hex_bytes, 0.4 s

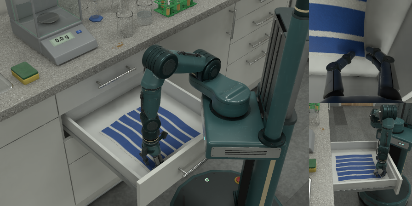R -9 1222 1105, 1 100 -2, 79 -2 -61, 22, tips 0 -19 121, 10 18 123, -10 18 123. Camera 1853, 0 64 77, 100 0 0

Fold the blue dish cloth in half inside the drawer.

7FB802812800800800F258008567E78007B67E88007B97EB
